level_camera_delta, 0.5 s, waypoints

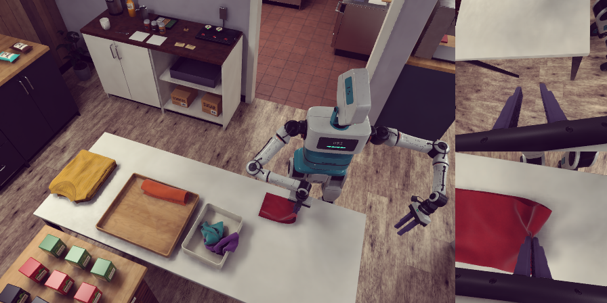R 397 1681 927, -3 100 1, 93 3 -37, 3. L 915 1581 759, -47 85 -22, 12 31 94, 38. Base. Camera 1721, 0 77 64, 100 1 0

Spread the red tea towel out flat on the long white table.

R459429515497500491497 L501501501 B500500500
